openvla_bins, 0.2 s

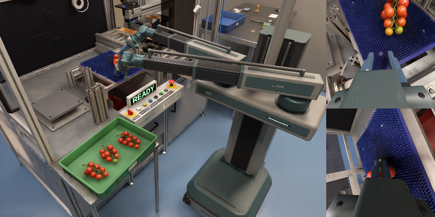R -301 -375 1581, -77 55 32, 61 51 61, 4. L -271 -220 1411, -34 15 93, 88 -28 37, 35. Camera 935, 0 -78 -62

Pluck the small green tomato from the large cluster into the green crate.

129 136 118 128 130 129 18 128 128 127 128 128 128 101
